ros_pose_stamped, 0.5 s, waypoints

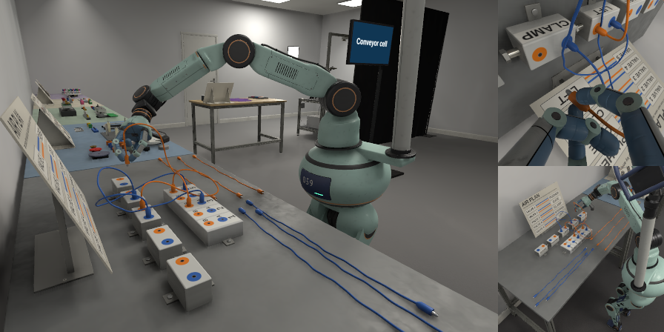R 657 -175 152, 47 66 -59, 32 49 81, 18, tips 0 28 102, 10 -3 141, -12 0 144. Base. Camera 827 714 390, -53 -79 -30, -83 55 1
pose: {position: {x: 0.6572, y: -0.1752, z: 0.1519}, orientation: {x: 0.262, y: 0.852, z: 0.431, w: 0.142}}
gripper: {position: 0.0178}
thumb: {thumb_x: 0.0000, thumb_y: 0.0284, thumb_z: 0.1016}
index: {index_x: 0.0097, index_y: -0.0030, index_z: 0.1410}
middle: {middle_x: -0.0121, middle_y: -0.0005, middle_z: 0.1437}
base: {forward: 0.0000, left: 0.0000, turn_left: 0.000}

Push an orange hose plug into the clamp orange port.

pose: {position: {x: 0.6608, y: -0.1681, z: 0.0954}, orientation: {x: 0.264, y: 0.850, z: 0.432, w: 0.143}}
gripper: {position: 0.0027}
thumb: {thumb_x: 0.0000, thumb_y: 0.0284, thumb_z: 0.1023}
index: {index_x: -0.0074, index_y: -0.0021, index_z: 0.1327}
middle: {middle_x: 0.0067, middle_y: -0.0041, middle_z: 0.1329}
base: {forward: -0.0003, left: 0.0001, turn_left: 0.000}
